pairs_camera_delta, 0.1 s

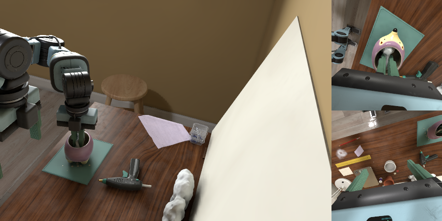R -286 79 631, -13 82 56, 27 -52 81, 110. L -275 100 1028, -13 83 55, 99 11 6, 7. Camera 753, 13 -82 -56

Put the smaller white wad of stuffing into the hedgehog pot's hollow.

L: position x=-1 y=+4 z=+3 rotation rx=+0.0 ry=+0.0 rz=-0.1 grip=+1
